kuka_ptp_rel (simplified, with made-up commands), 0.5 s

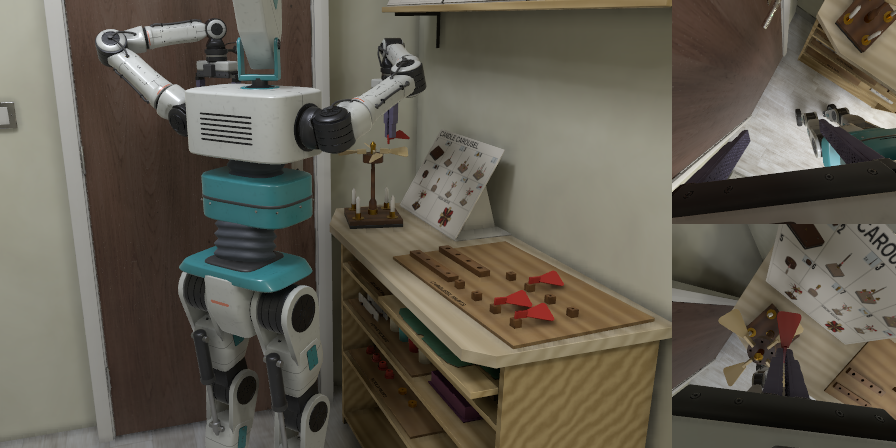R joints 109 11 -94 52 -74 103 52, 568 -102 1138, -2 0 -100, -17 -98 0, 5. L joints 16 125 17 124 137 -96 37, 262 327 1200, 0 0 -100, 0 -100 0, 128. Torso joints 408. Base. Camera -1308 -1155 1492, 79 53 -29, 56 -83 -1

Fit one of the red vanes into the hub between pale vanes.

R: PTP_REL {A1 -1.04, A2 -5.27, A3 -0.28, A4 -6.73, A5 -0.77, A6 -0.64, A7 -1.93}
R: GRIP(0.4)
L: PTP_REL {A1 0.07, A2 -0.14, A3 -0.14, A4 -0.02, A5 -0.11, A6 -0.06, A7 -0.06}
